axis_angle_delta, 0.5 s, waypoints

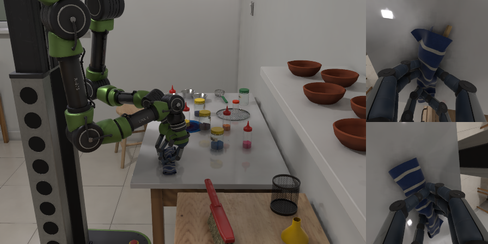R 338 -14 28, -42 1 -91, -90 16 41, 0, tips 0 -4 145, 12 5 146, -12 4 146. L 341 54 18, -5 -18 -98, 100 7 -7, 24, tips 0 21 144, 12 -21 146, -12 -21 146. Base. Camera 507 -1347 728, -7 93 -37, 100 7 -1

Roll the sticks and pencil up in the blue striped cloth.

right position: 0.0 0.0 0.0; thumb: 0.0 0.2 -0.1; index: 0.0 -0.3 -0.1; middle: 0.0 -0.2 -0.1
left position: 0.0 0.0 -0.1; rotation: -0.15 0.99 0.04 0.1; gripper: 2.4; thumb: 0.0 0.1 0.0; index: 0.0 0.0 0.0; middle: 0.0 0.0 0.0
base: 0.0 0.0 0.0
